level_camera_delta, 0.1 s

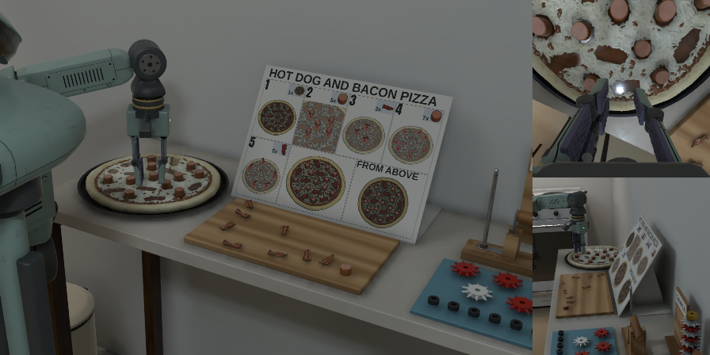R -225 637 1426, -1 100 0, 100 1 5, 32. Camera 711, 1 41 91, 100 -3 0

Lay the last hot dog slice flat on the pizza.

R547501468500496499500
